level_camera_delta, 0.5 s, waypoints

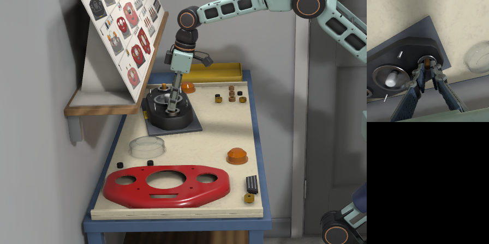R -72 712 1794, -25 97 1, -6 0 -100, 13. Base. Camera 809, -2 40 92, 100 5 0

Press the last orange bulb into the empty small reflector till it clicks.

R499497500500500500510
